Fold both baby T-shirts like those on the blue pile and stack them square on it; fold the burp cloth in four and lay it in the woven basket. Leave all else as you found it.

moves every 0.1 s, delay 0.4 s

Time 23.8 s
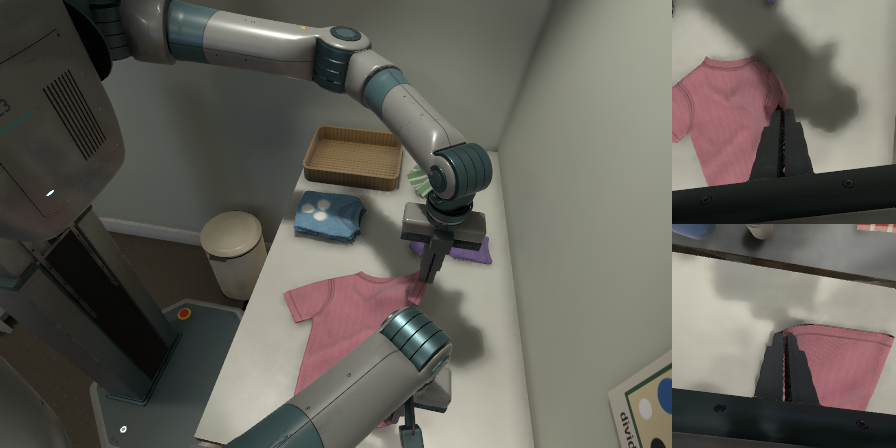C548 R519678300499600500402499519003e449598254 L541661357499600501598501480003e497585430

R504508500 L509512499
L505506500
hold
hold
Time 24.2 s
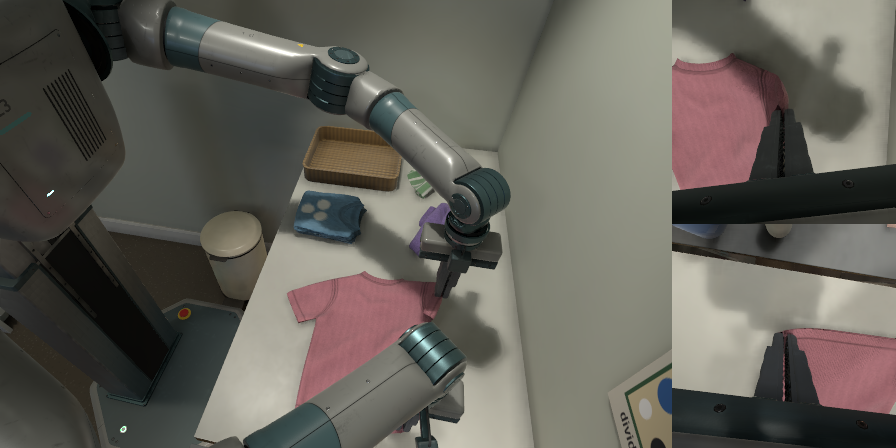C548 R524685299500600500402500519003e451601258 L549671356499600501598501480003e495590420

R499499500
hold
hold
L496498501e500497498
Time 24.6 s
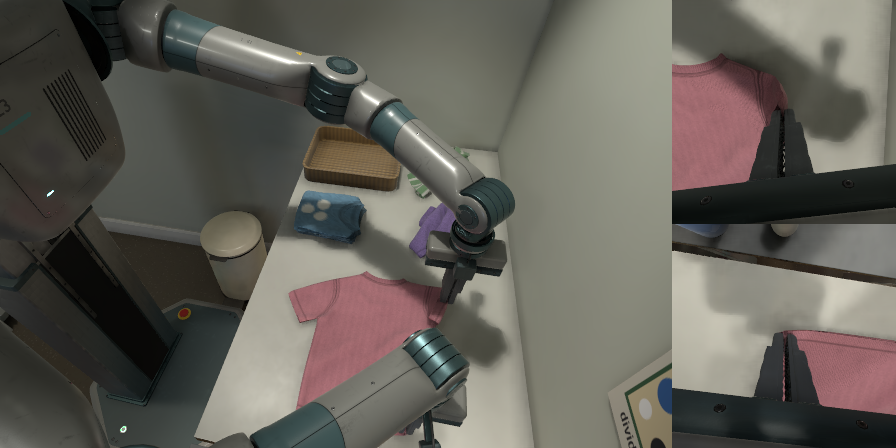C548 R526688299500600500402500519003e451602260 L552674355500600501598500480003e494592417

R498500501 L492498502
R498501500 L487498504
R498502500 L481499505
R498502500 L477500506
R498503501 L474500505
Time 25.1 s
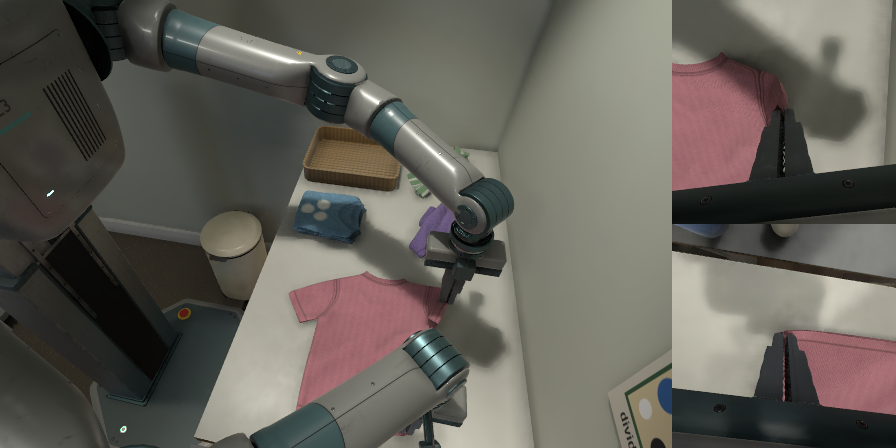C548 R526688298500600500402500519003e451602260 L552675355500600501598500480003e494592417

R498503501 L473500505
R498503501 L473501506
R498502501 L474503506
R498501501 L475505507
